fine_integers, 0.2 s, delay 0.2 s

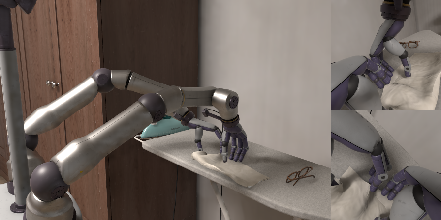R 699 -165 903, -21 -9 -97, 90 37 -23, 45, tips 17 21 137, 25 82 138, 5 82 138, -15 83 134. L 669 -94 908, 0 -42 -91, -84 49 -23, 55, tips 16 -15 137, 26 -87 138, 6 -87 138, -15 -88 134. Camera -211 -1342 1488, 46 85 -26, 88 -48 -1
69901,-16485,90272,-16707,-24979,2888,4521,1651,2058,13664,2530,8235,13777,550,8223,13768,-1465,8293,13385,66908,-9419,90833,13758,-25352,5608,5530,1650,-1538,13728,2573,-8694,13798,550,-8742,13795,-1510,-8804,13421

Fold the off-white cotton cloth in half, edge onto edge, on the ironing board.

69797,-16466,89770,-16633,-24920,3000,4915,1665,2043,13666,2528,8519,13809,550,8717,13887,-1468,8232,13385,67341,-9585,90305,13755,-25352,5603,5537,1630,-1517,13728,2553,-8681,13801,550,-8673,13793,-1487,-8755,13425
